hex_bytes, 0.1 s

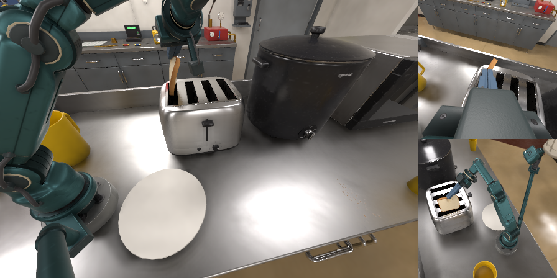R -103 103 445, -36 53 77, 91 0 42, 0. Camera 1310, 0 70 71, 100 0 0

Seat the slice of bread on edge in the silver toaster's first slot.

800800800800800800FFF
